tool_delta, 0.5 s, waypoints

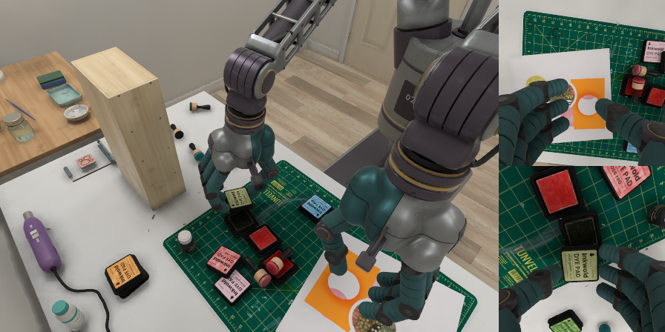R -41 641 523, -11 99 1, -95 -10 -29, 61, tips 0 -48 232, 37 40 234, 0 42 234, -37 38 234. L 184 522 234, -9 99 -10, -76 -1 65, 44, tips 0 38 232, 37 -35 235, 0 -35 235, -37 -35 234. Camera 707, -1 72 69, 100 1 0

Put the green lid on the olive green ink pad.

R552502504492497473485t500503499i500498499m500498499r500500500 L500500500500500500501t500500500i500500500m500500500r500500500
